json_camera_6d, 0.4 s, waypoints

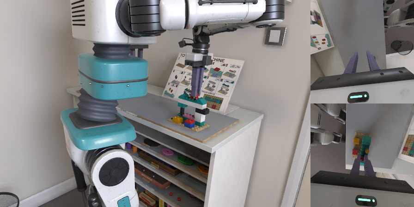R 169 -43 962, -5 95 30, 70 -18 69, 14. L -105 -181 1259, -5 95 31, -72 18 -67, 34. Base. Camera 395, 5 -95 -30
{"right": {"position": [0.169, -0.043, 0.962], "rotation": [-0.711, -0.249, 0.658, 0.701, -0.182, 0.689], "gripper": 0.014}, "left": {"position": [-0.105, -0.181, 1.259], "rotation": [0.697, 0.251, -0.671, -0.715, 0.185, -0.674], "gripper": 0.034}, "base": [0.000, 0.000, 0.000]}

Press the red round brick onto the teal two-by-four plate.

{"right": {"position": [0.169, -0.037, 0.964], "rotation": [-0.712, -0.249, 0.657, 0.700, -0.185, 0.689], "gripper": 0.000}, "left": {"position": [-0.105, -0.181, 1.259], "rotation": [0.697, 0.251, -0.671, -0.715, 0.183, -0.674], "gripper": 0.034}, "base": [0.000, 0.000, 0.000]}
